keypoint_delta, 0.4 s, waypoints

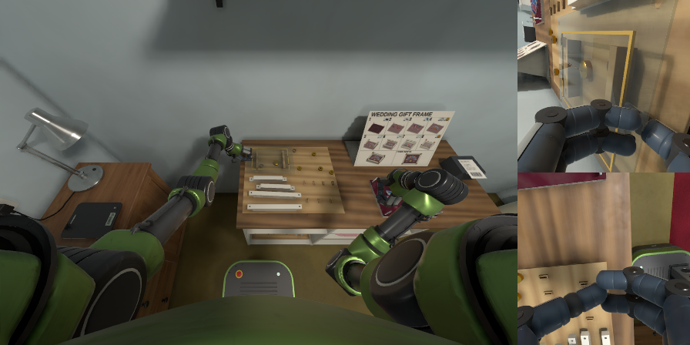R 470 622 275, 0 100 0, -1 0 -100, 0, tips 0 -6 128, 12 3 130, -12 4 130. L -30 771 580, 85 53 -1, -53 85 1, 0, tips 0 22 144, 12 18 116, -12 18 115. Base. Head 0 57. Camera 1625, 0 85 53, 100 0 0

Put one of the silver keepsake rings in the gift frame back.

R500500500t500502499i500498499m500500499 L489500501497503499502495499t500475489i500506499m500506499
